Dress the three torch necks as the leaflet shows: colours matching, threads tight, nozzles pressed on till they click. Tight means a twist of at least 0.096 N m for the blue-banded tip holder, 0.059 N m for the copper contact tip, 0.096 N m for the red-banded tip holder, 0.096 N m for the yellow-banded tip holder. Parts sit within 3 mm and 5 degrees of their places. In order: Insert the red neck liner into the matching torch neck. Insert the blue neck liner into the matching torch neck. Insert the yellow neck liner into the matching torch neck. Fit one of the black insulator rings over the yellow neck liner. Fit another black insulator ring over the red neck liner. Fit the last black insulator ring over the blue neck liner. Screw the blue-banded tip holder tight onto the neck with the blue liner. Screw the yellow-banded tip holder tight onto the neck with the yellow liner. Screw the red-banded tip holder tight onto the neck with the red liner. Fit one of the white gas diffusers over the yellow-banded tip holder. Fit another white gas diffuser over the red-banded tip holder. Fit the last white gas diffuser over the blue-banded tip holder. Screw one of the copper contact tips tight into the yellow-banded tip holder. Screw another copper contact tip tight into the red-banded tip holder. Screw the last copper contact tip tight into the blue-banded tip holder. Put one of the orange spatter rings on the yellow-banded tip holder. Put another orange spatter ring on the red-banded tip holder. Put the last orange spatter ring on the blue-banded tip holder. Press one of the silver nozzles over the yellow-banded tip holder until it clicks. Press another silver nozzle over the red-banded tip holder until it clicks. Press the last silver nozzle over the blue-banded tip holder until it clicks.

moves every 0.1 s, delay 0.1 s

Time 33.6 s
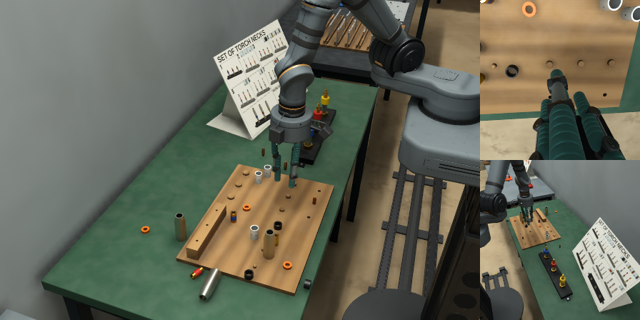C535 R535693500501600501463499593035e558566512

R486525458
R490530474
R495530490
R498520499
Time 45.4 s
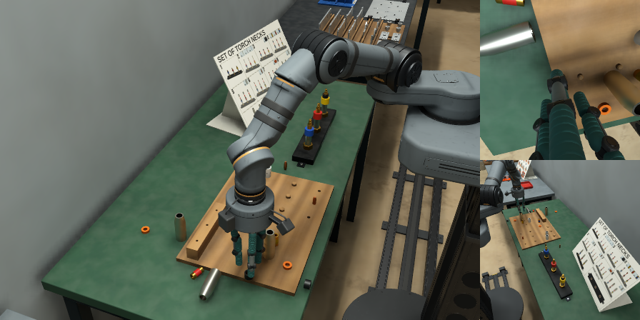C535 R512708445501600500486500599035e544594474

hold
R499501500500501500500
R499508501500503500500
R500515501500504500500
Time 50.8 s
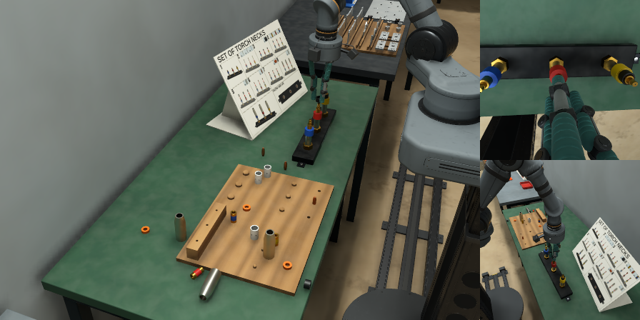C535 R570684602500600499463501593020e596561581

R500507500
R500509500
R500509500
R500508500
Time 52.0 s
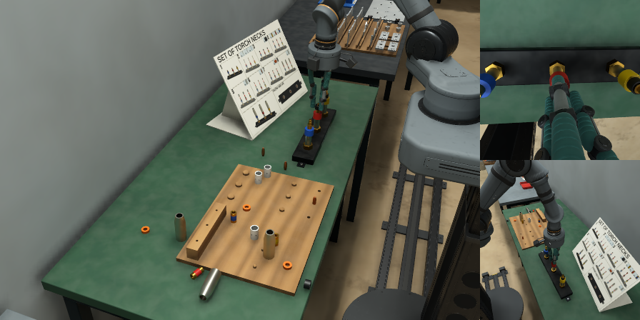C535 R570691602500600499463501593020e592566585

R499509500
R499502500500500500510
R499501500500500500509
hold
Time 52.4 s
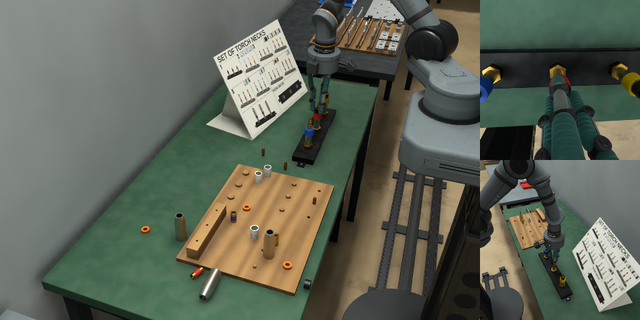C535 R570694602501600499463501593021e591568586

R500500500
hold
hold
hold
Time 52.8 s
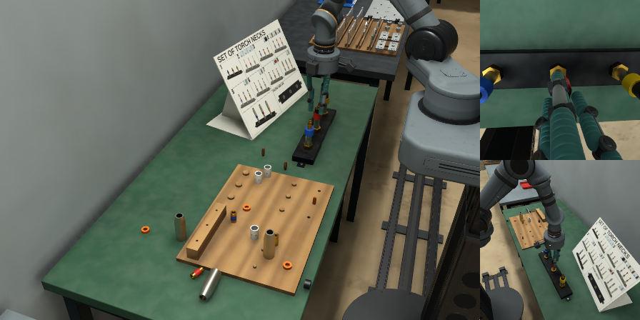C535 R569694602501600499463501593029e591568586

hold
R500483500500500500506
R500465498
R498457485500498498500
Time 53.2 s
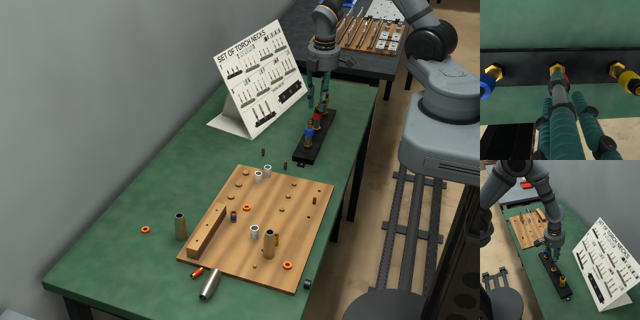C535 R569687602500600499463501593035e594563582

R495461469499495496500
R490479451497492493500
R488498438496491490500
R487507433496490490500e468503471
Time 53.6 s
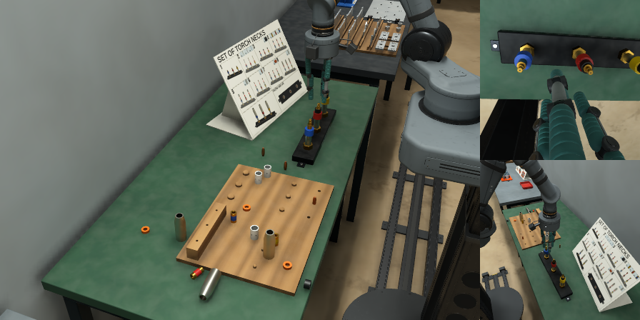C535 R566677583509600497454507588035e592556568

R487509432495490491500e467507471
R488508432494491491500e464509470
R488508432494491491500
R487509433494490491500
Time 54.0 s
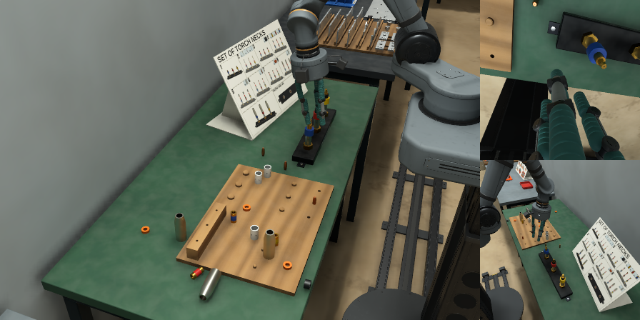C535 R560680553524597493443520580035e576560554

R487509433494490491500
R487508432493491492500
R487508432492491492500
R487508432492491492500
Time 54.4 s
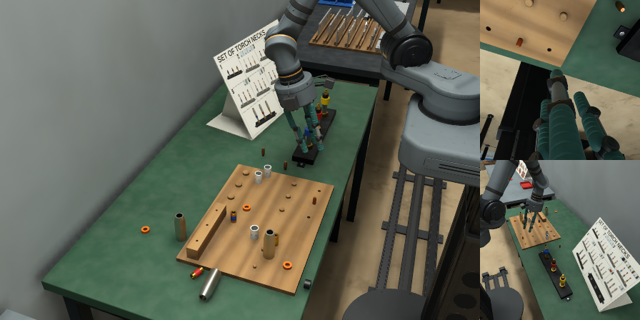C535 R555684524538592489436534569035e560567537

R487508433492491493500
R487508432492492493500
R487508432491492493500
R487508433491492492500
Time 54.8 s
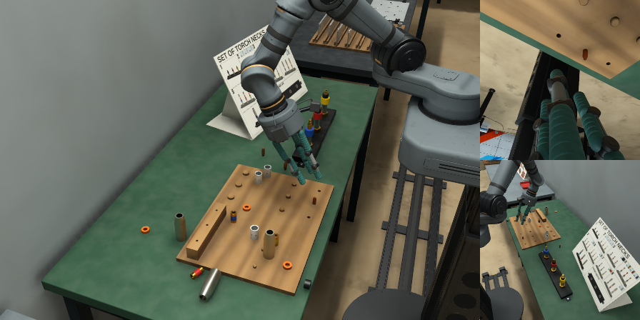C535 R550687495550585486433549555035e547577517

R487508433491492493500
R486508432490493493500
R487508432490493493500
R487511433490493493500
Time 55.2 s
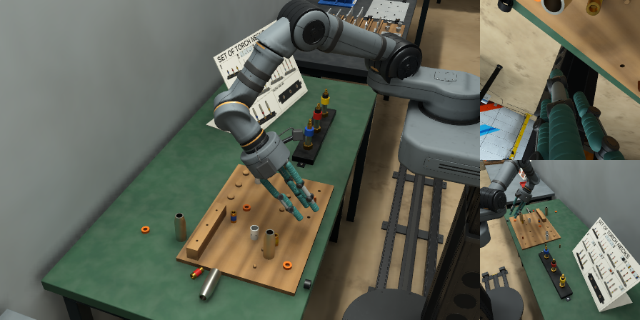C535 R544690465562576482434563540035e536593497

R487514436490494494500
R488522448491495495500
R490530462493497497500
R493534480496499499500
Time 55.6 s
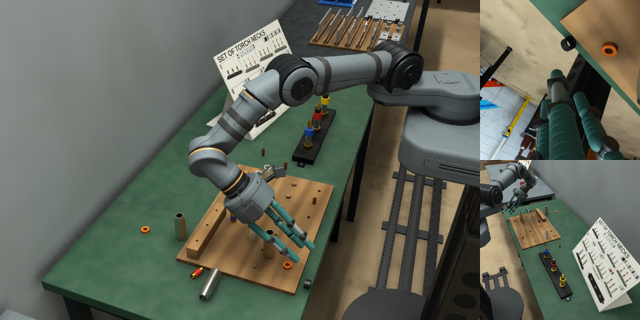C535 R539699442571568480437573527035e531617481

R496533494
R497520501
R498507501499501501500
hold
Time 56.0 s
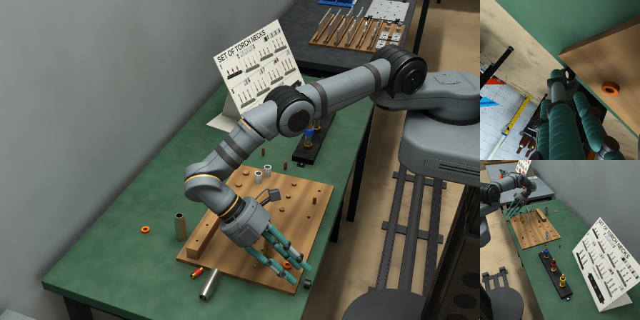C535 R539708441571567479437574525035e531627479

hold
R505506500
R511511500500499500500
R511512499
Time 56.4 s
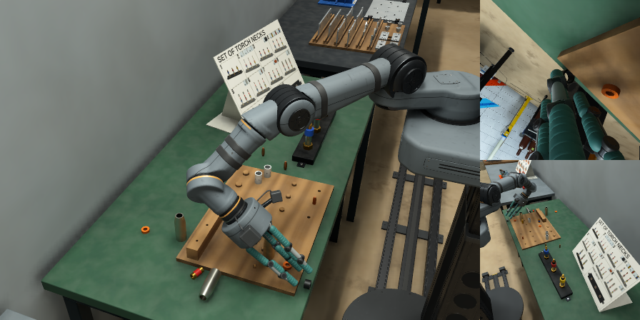C535 R541711441571568479437574525035e532627479

R509510498
R508509498
R506508498
R503505499
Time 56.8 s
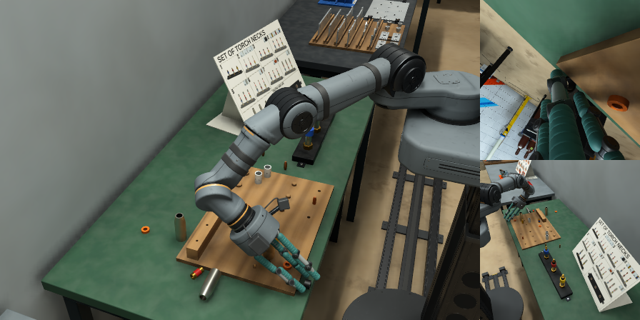C535 R545715440571568480437574525035e533628478

R501502499500500500484
hold
hold
hold
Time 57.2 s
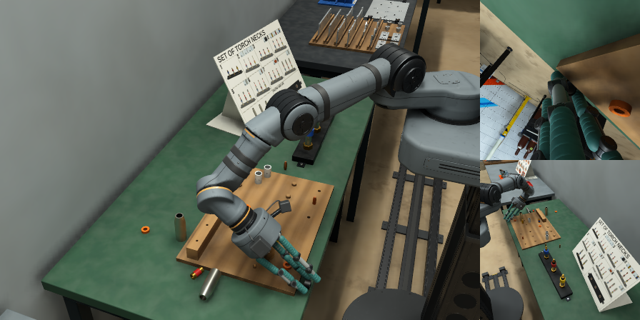C535 R545715440571568480437574525027e533628478

hold
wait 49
R501500500
hold
hold
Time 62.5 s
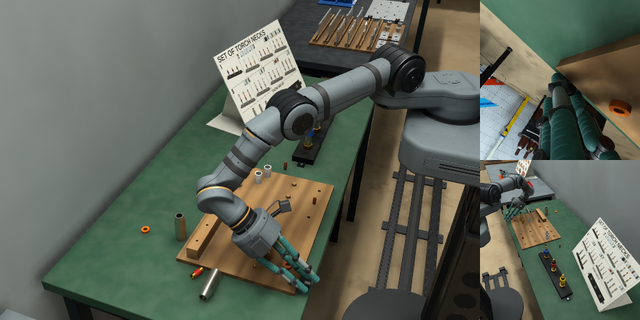C535 R545715440571568480437574525026e533628478

hold
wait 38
R500483499
R500466501501501500500
R500456514507505499500
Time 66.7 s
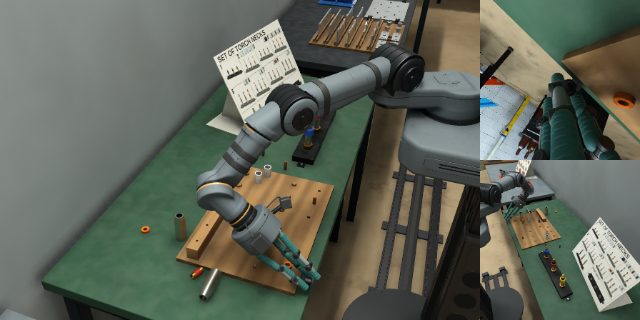C535 R545708440570568479437573526026e533620479

R503455531514511496500e501457523
R504467548521518494500
R505481560527523492500
R506489564529525492500
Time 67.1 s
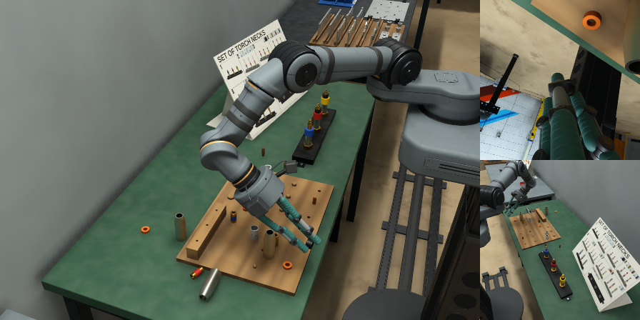C535 R546694458569570481452564561026e533602492

R506491564530524493500
R506492564530524494500
R506492565530525494500
R506492566530525495500
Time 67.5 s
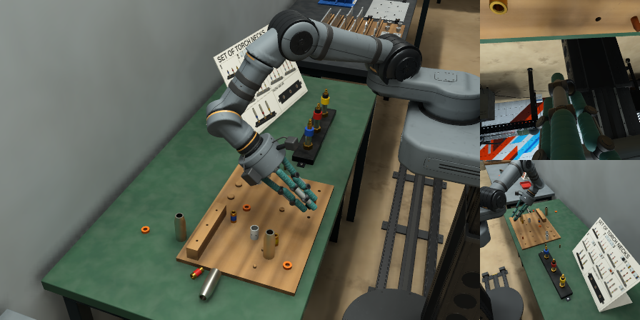C535 R549690486570570486488531594026e534593509

R506492566529525495500
R506491565529525495500
R505491565530525496500
R505492565530525497500
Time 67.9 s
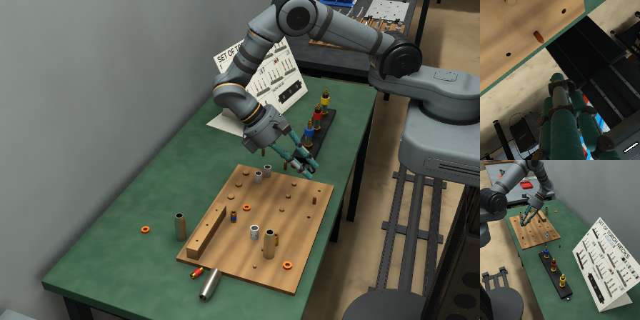C535 R551686515569571490526488596026e536587527

R506492565530525497500
R506492566530526497500
R506492565529526497500
R505492565529525498500
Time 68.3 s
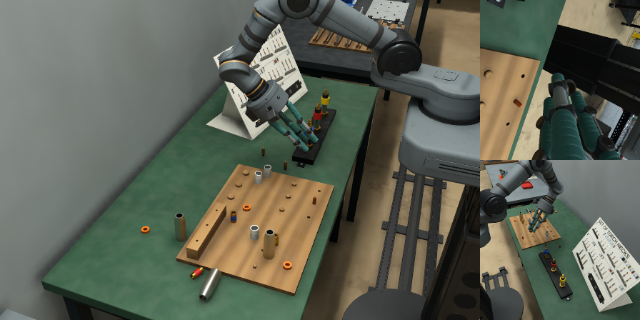C535 R554683543569572494558450565026e540584544

R505492565530525499500
R506495563529525499500
R506500559526523499500
R504509544520517499500
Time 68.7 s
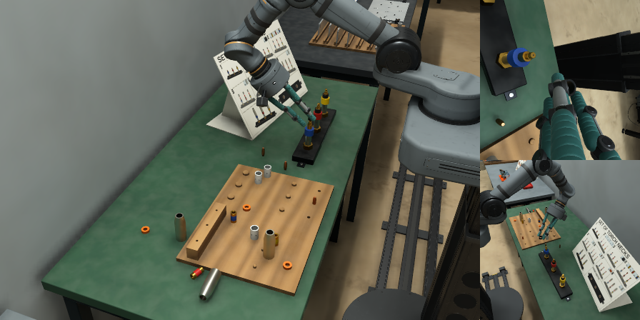C535 R556681569569573498572432515026e545584559

R501517526513510500500
R500513511
hold
R500500501
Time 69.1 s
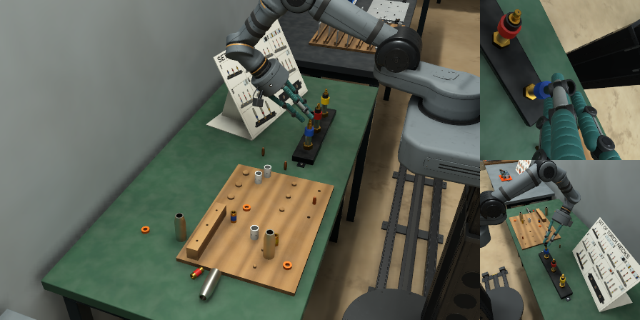C535 R556685576569573500573431500026e544588563

hold
hold
hold
hold
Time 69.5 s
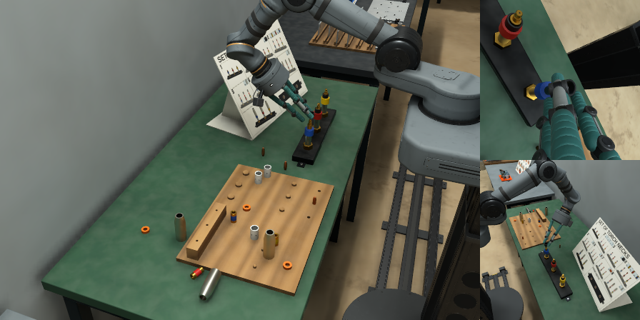C535 R556685577568573500573432500026e544588563

hold
hold
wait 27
R500504500
R500508499
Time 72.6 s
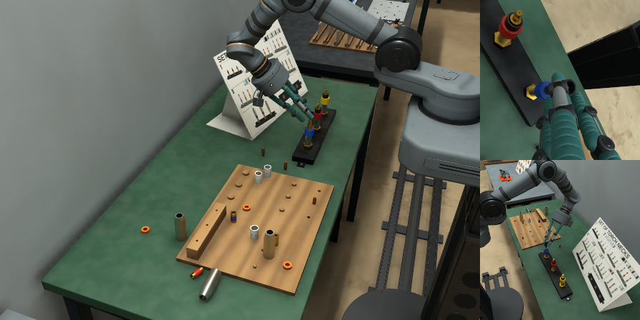C535 R556686577568573500573432500026e544589563

R500509499
R500509500
R500509500
R500509500
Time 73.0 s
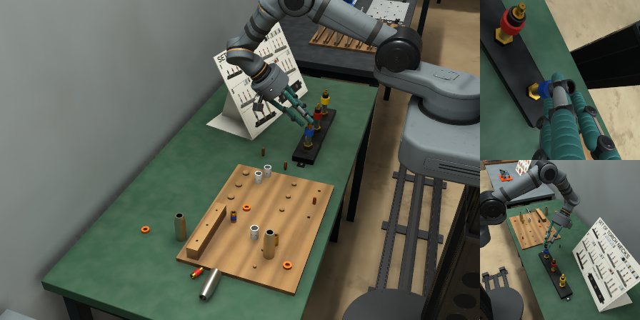C535 R556690576569573500573431500026e542592563

R500508500
R500506500
R500503500
hold
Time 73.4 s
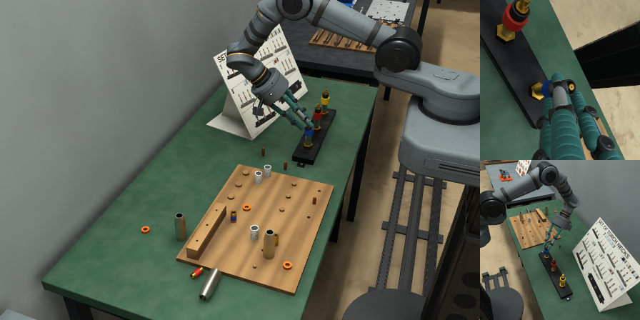C535 R556693576569573500573431500026e542594563

hold
R500507500
R500512500
R500508500
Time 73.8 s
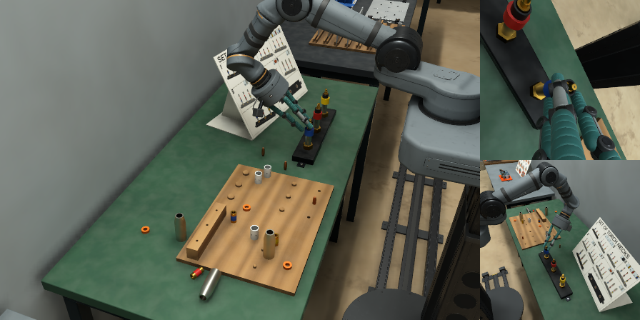C535 R556695576569573500573431500026e541596564

R500502500500500500510
R500501500500500501508
hold
hold
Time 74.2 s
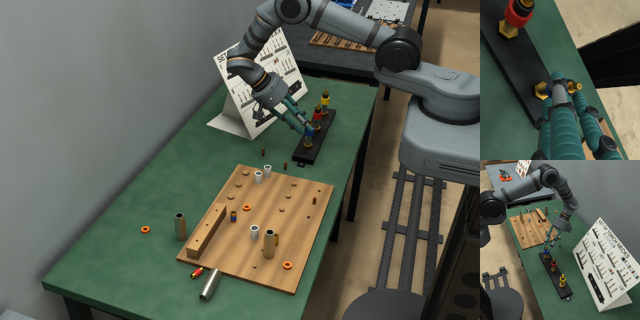C535 R556696576568573500573432500034e541596564

hold
hold
R490487500
R479475497499498500500
R471476482491489504500
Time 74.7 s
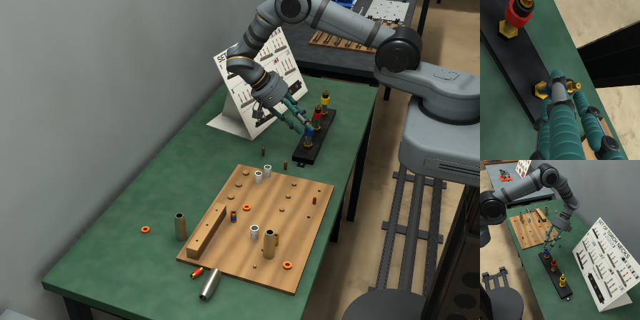C535 R553692576568573500573432501034e541594562

R467484466482478508495
R468493457477470510500
R471502453476467511500e501487473
R473506452477466511500
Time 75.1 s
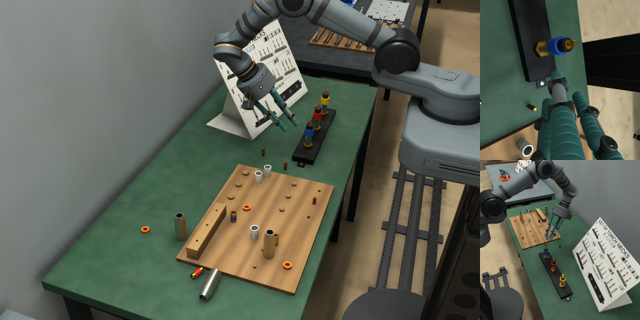C535 R540687561558581501573448545029e540586550

R474506454478465512500
R474506452479464512500
R474506451481463512500
R473505452483462512500
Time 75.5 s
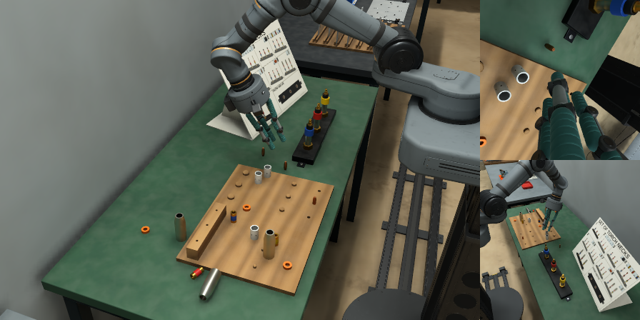C535 R528690540542591501541480589029e541582537

R473505453485461512500
R473506452487460512500
R474506452489460512500
R473505452490460513500
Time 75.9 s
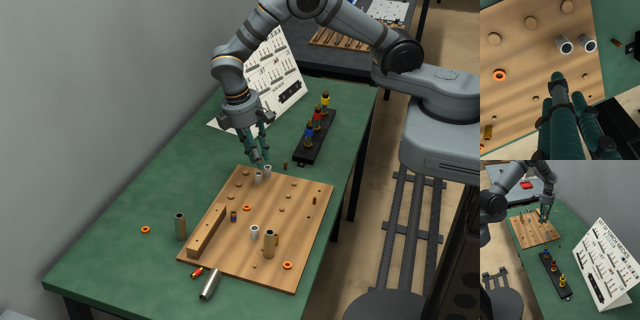C535 R517692519525597501483503598029e542581524

R473506453492460513500
R475510455495461512500
R477514458497464511500
R483520471498475508500
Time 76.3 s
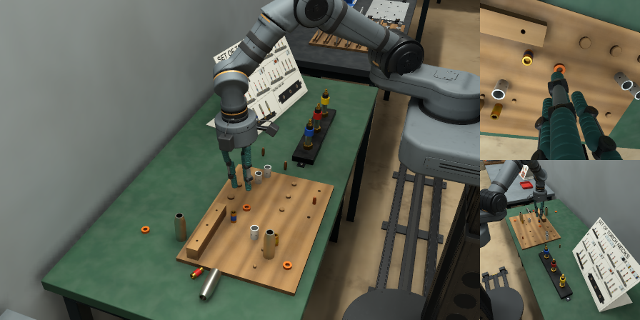C535 R506696499507600501429504571029e542583512

R491523484499486504500
R496515495499494502500
hold
hold
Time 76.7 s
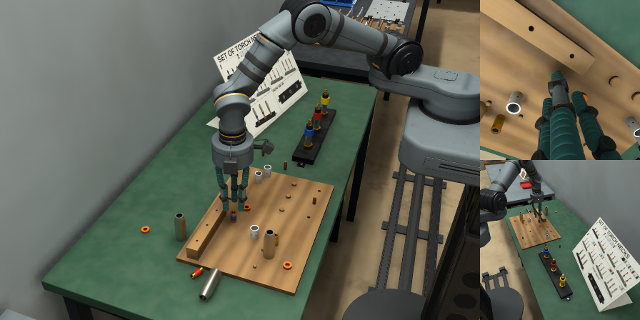C535 R502703492501600500417501555029e540587509

hold
R500511500
R500521500
R500522500
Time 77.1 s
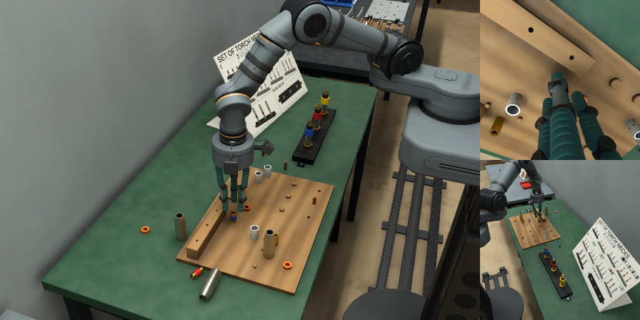C535 R502706492501600500417501555029e539590508

R500517500
R500509500
R500503500500500501471
hold
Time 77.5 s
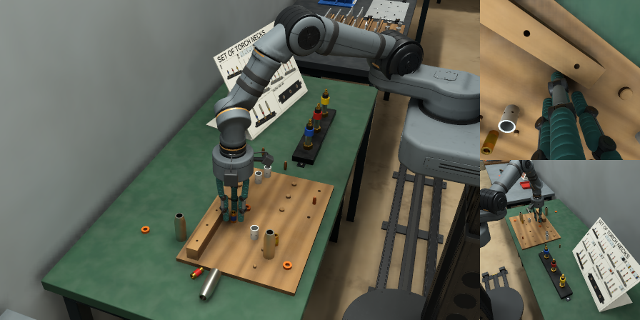C535 R502712492501600500417501556029e538594508

R500500500500500500500
hold
hold
hold
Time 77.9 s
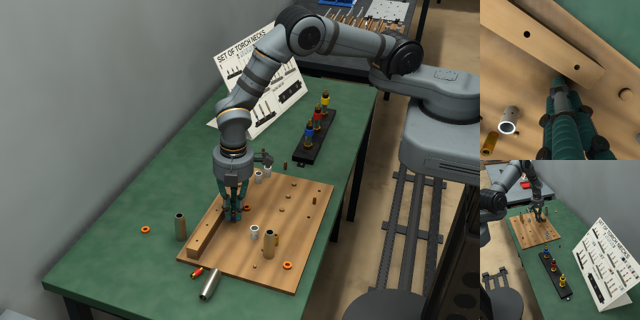C535 R502712492500600500417500555015e538594508

hold
hold
R503485504500498500500e508490507
R507471511500495500500
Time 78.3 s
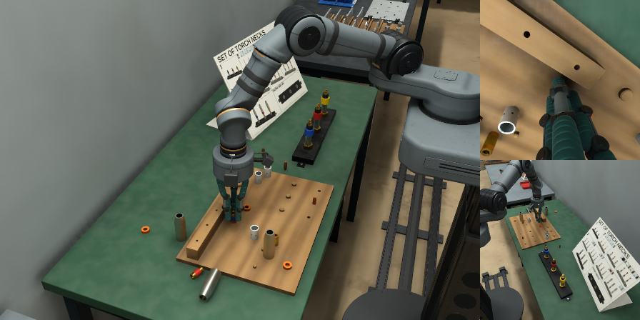C535 R502712493501600500417500555015e539592509

R519469528500488500500
R531475543500481499500
R535479551500477499500
R536480553500476499500
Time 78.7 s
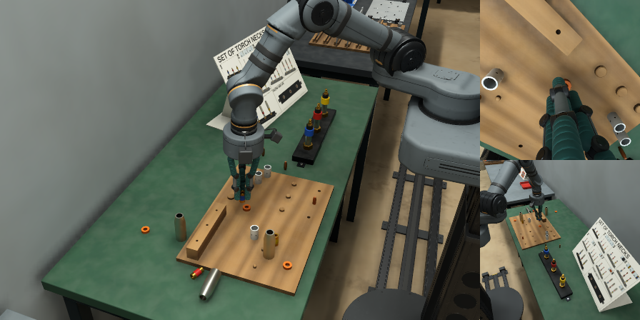C535 R512699506499600500407499536015e549578522

R536481552500476499500
R536481552501476498500
R536481552501475498500
R537482552501475499500
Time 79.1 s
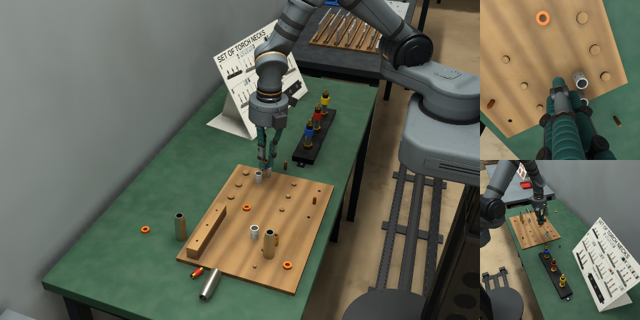C535 R527691529500600499400500499015e563567539

R537482552501476499500
R536481552501476499500
R536481553500476499500
R536482553500476499500
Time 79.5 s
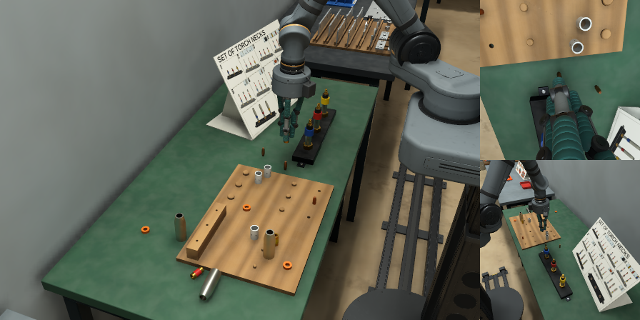C535 R543682552500600499407500463015e580559554

R535486552501477499500
R533491548501478499500
R524504534501484499500
R513516519501491500500
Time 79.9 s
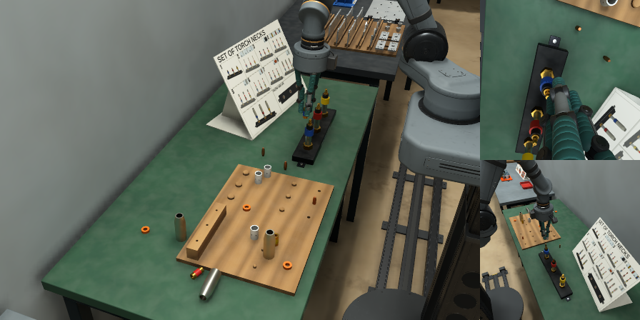C535 R558677573500600499425499434015e592557564

R504514508501496500500
hold
hold
hold
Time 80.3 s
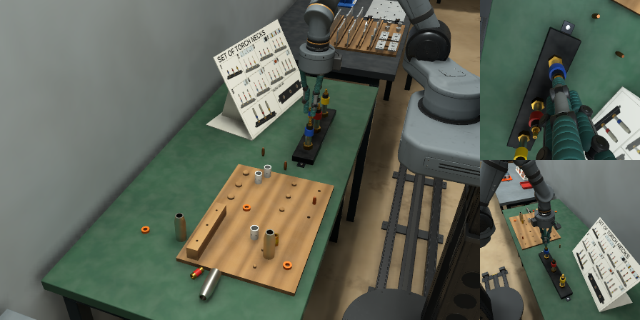C535 R560681576500600499428500430015e591558566

R500504500
R500507500
R500508500
R500508500
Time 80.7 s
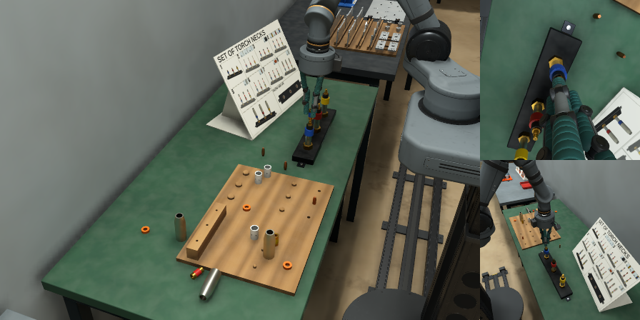C535 R560683576500600499428500430015e589559567

R500507500
R500506500
hold
R500501500
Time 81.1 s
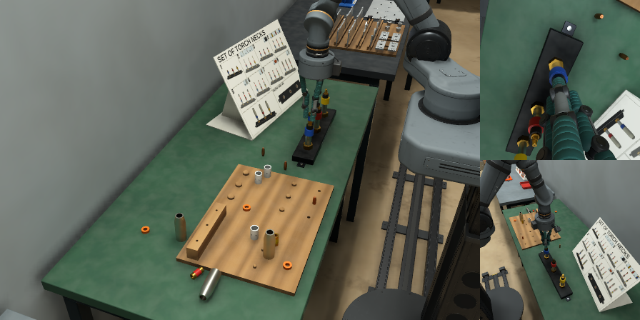C535 R560686576500600499428500430015e588561567

hold
hold
R500501500
R500502500500504500500
R500502500500524500500
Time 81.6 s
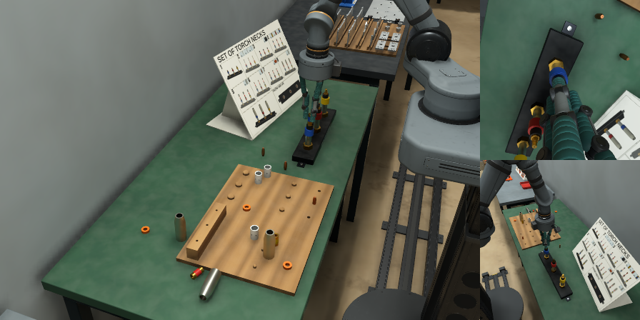C535 R560687576500600499428500431015e587561568

R500502500500546500500
R500502500500556499500e499502500
R500502500499557500500
R500502500499557500500
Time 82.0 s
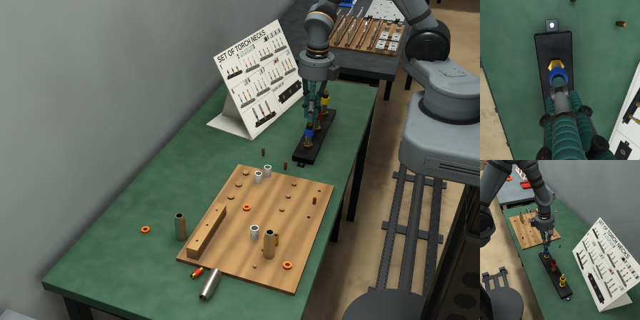C535 R560687577501600500400501491015e587561567

R500502500500558500500
R500502500500558500500
R500502500499558500500
R500502500499558500500
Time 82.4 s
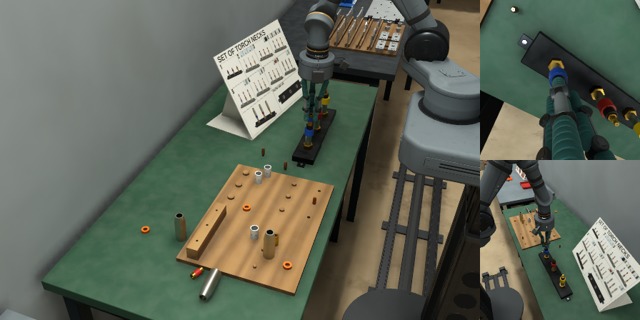C535 R560687577500600500429500571015e586560567

R500502500499557500500
R500502500499557500500
R500502500500558500500
R500502500500559500500
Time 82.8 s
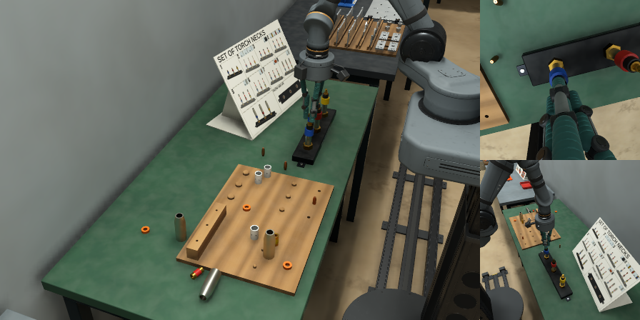C535 R560687577500600500508500600015e584560567

R500502500499558500500
R500502500499558500500
R500502500500558500500
R500502500500557500500e498500500
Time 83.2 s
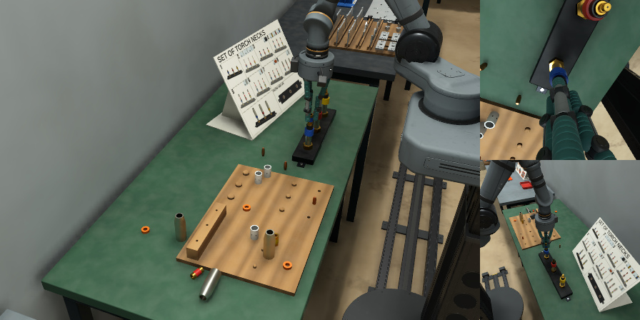C535 R560687576501600500582500557015e582559567

R500502500500558500500
R500502500500558500500
R500502500500558500500
R500502500500557500500
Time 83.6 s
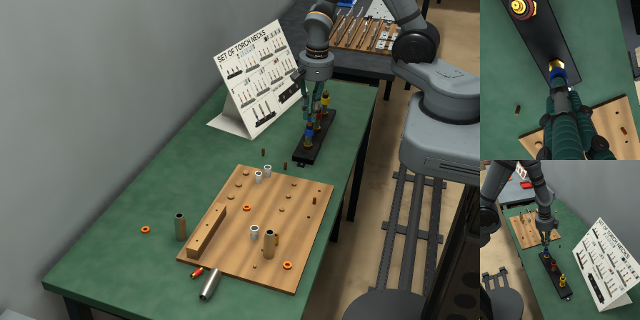C535 R560687576501600500597499474015e581559567

R500502500500558500500
R500502500500558500500
R500502500500558500500
R500502500500557500500
